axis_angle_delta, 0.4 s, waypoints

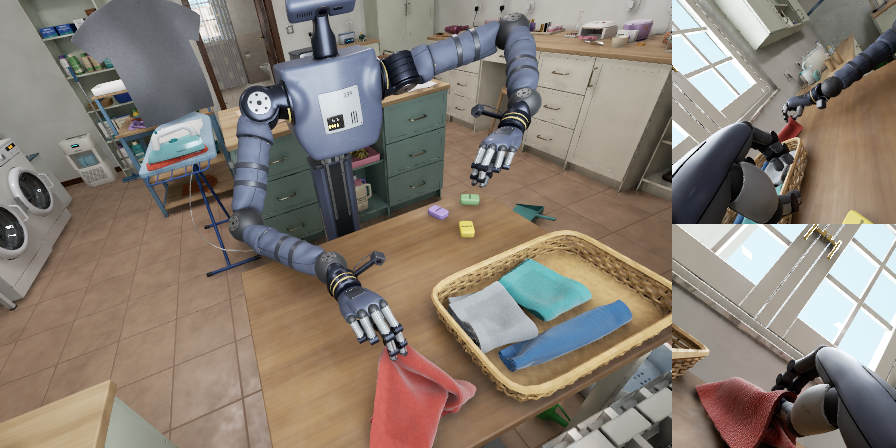R 739 -173 73, 82 8 -57, 57 6 82, 0, tips 17 45 121, 24 58 125, 5 55 124, -10 43 56, -22 42 51. L 490 203 163, 23 -41 -88, -41 78 -47, 30, tips 15 -25 124, 24 -69 125, 7 -69 125, -10 -40 66, -21 -39 59. Base. Camera 1017 -300 584, -78 19 -59, 34 93 -15

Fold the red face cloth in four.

right position: -2.6 -0.6 3.9; rotation: -0.14 0.98 0.17 10.9; thumb: 0.0 1.4 -0.6; index: -0.2 -1.1 -0.4; middle: 0.0 -0.9 -0.4; ring: 0.0 -0.1 0.0; little: 0.0 0.0 0.0
left position: -0.1 0.0 0.0; rotation: -0.12 -0.84 -0.52 0.2; gripper: 3.0; thumb: 0.0 0.0 0.0; index: 0.0 0.0 0.0; middle: 0.0 0.1 0.0; ring: 0.0 0.0 0.0; little: 0.0 0.0 0.0
base: 0.0 0.0 0.0
